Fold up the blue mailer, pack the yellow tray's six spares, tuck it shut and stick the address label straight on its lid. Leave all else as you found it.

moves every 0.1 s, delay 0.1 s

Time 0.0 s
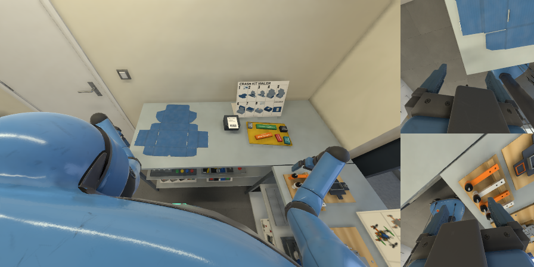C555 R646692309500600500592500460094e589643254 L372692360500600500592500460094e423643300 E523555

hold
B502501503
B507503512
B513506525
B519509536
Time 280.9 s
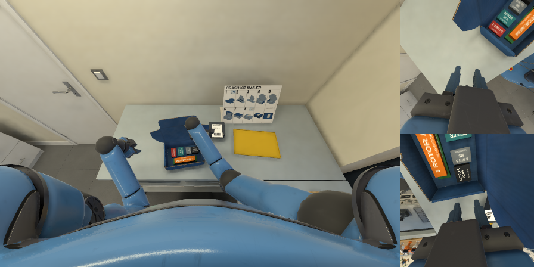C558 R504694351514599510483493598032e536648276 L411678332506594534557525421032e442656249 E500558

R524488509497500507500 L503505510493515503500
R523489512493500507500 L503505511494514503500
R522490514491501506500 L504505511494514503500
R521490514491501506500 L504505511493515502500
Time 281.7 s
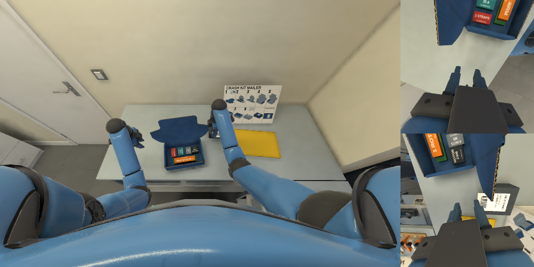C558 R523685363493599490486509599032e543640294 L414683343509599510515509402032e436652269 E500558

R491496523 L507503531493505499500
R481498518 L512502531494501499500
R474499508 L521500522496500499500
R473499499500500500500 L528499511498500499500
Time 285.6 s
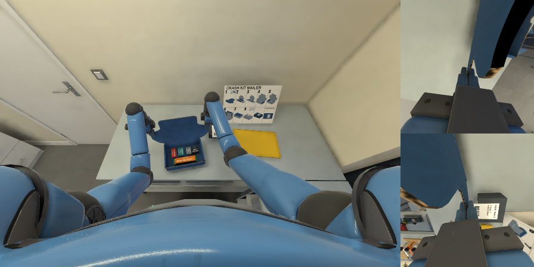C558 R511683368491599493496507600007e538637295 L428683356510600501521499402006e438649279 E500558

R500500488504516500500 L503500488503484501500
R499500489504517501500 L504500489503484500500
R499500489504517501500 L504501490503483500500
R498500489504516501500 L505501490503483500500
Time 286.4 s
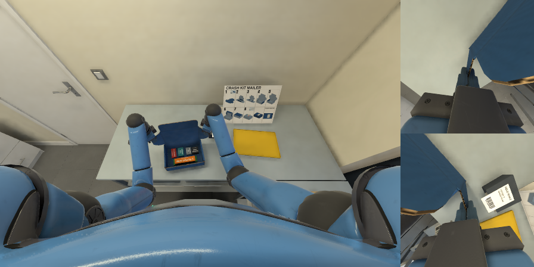C558 R510684359490599510544495590007e541648279 L431684347506599513567506426006e442654264 E500558

R496502491503516502500 L506502492503483498500
R495502491503516502500 L507502493503483498500
R495502492503516503500 L508502493503484498500
R495502492503516503500 L508502494504484498500
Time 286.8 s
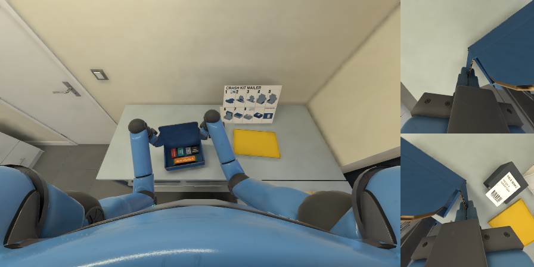C558 R508685355491598518566493575006e542650272 L434685343504598519584507446006e444655257 E500558

R495502493503516503500 L508502494504483498500
R495502493502516503500 L508502494504483498500
R495502493502516503500 L509502495503484498500
R495502493503516503500 L509503496503484497500
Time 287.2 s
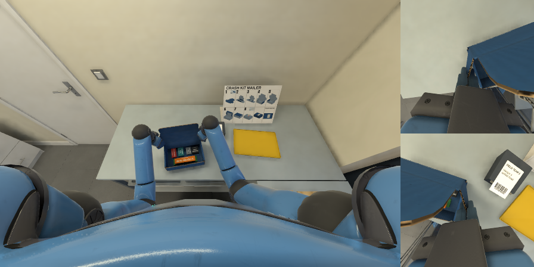C558 R506686352492597524582493556007e542652267 L437685340500597525595508470006e445656250 E500558

R494502493503516504500 L508503496504484497500
R493502494502515504500 L508503496504484497500
R493502496502515504500 L508503497504484497500
R493502496503516504500 L508503497504484497500
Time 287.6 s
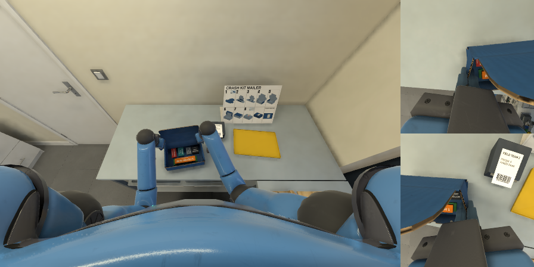C558 R504687349494595529594496534006e543653263 L441686339497595531600504495006e446656245 E500558

R493502496503516504500 L509503498503484496500
R493501496502515504500 L509503499503484496500
R494501497502514504500 L508503500503486497500
R495501498501510504500 L506502500502490497500
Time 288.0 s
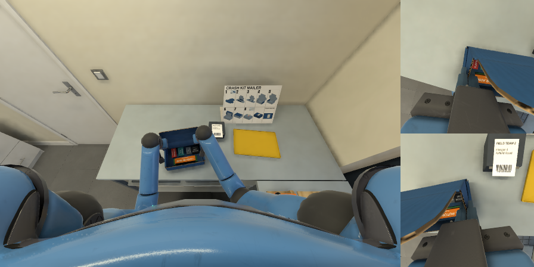C558 R501688347496594534599500511006e543654260 L444687338494594535598499521006e446656241 E500558

R497500499501506503500 L504502500501494498500
L502502500501497499500
R499500500
R499499500500500500500
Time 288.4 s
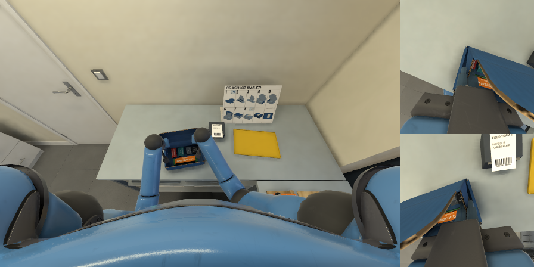C558 R500688347496593536600504503006e543654260 L446688338493593536595496529006e446656240 E500558

hold
R500500500
R500500499502500500500 L501502499501501500500
R500501498504500500500 L501504498503501501500
R500503495506500501500 L501506495506501501500
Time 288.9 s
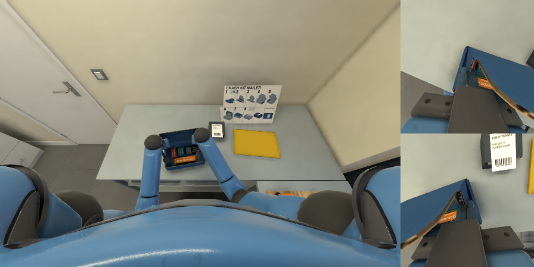C558 R500688346496593538600504502006e544654258 L446688337493592538596496529006e446656238 E500558

R501505493509500502500 L501508493509500502500
R501507492511500502500 L502509492510500502500
R501507492511500502500 L502509493510501502500
R500508493511499502500 L501509493510501502500
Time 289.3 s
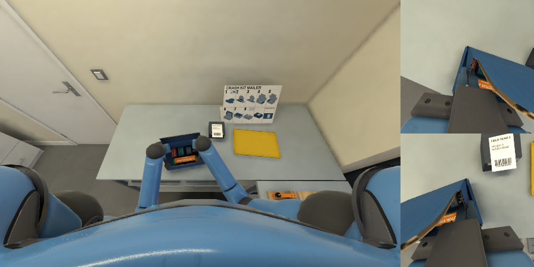C558 R500691344494586550600506503006e549656248 L446691335491586550596494529006e444655226 E500558

R500508494511499502500 L501510494510500502500
R500509494511500502500 L500511494511500502500
R501510494511500502500 L501511494511501502500
R502510494511500501500 L501511494510501502500
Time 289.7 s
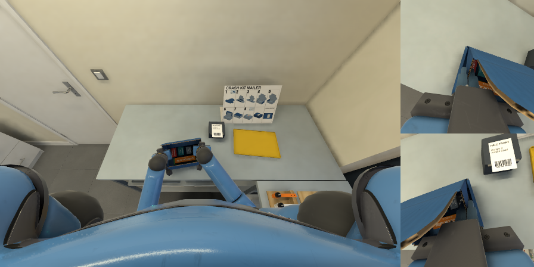C558 R501695341491576564600508504006e556656239 L446695332488576564596492527006e441652214 E500558

R501510495511500501500 L501511495510500502500
R500510496510500502500 L501511496510500502500
R500509497510500502500 L501511497510500502500
R500509497510500502500 L501511497510500502500
